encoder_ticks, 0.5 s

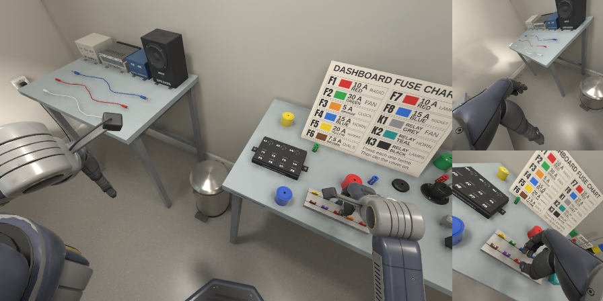R joints 105 16 -101 123 3 -83 20, 410 -280 60, 2 -1 -100, 95 -30 3, 16, tips 15 31 124, 24 62 125, 6 62 125, -10 40 66, -22 39 60. L joints 92 85 -68 144 66 -110 97, 303 337 233, 8 -5 -100, -58 -82 0, 96, tips 15 12 123, 21 -106 124, 4 -106 125, -13 -107 122, -28 -104 102. Torso joints 569. Base. Camera 107 15 625, 62 11 -77, 17 -99 0
3238,2229,903,3449,2088,1104,2276,16,15,31,124,24,62,125,6,62,125,-10,40,66,-22,39,60,3090,3013,1279,3690,2798,791,3156,96,15,12,123,21,-106,124,4,-106,125,-13,-107,122,-28,-104,102,569,0,0,2048

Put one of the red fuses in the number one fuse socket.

3258,2341,803,3415,2116,1182,2398,16,15,32,124,24,63,125,6,61,125,-10,40,66,-21,39,60,3089,3013,1277,3690,2796,792,3157,96,15,12,123,21,-106,124,4,-106,125,-13,-107,122,-28,-104,102,570,0,0,2048
